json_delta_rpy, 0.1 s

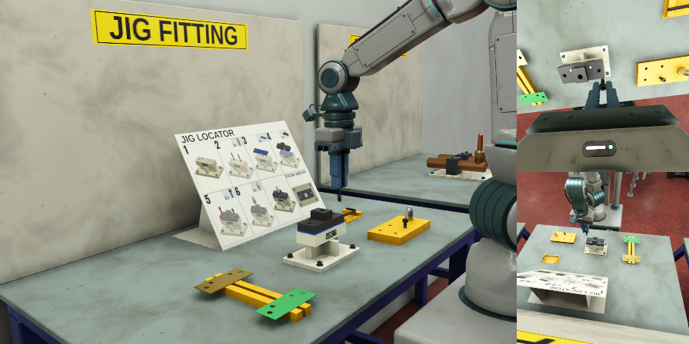R 406 13 161, 0 0 -100, -4 -100 0, 11. Camera -159 858 376, 68 -71 -18, -73 -69 -4

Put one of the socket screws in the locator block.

{"arm": {"position": {"x": 0.8, "y": 3.5, "z": 0.8}, "rotation": {"roll": 0.0, "pitch": 0.0, "yaw": 0.8}, "grip": 0.00}}
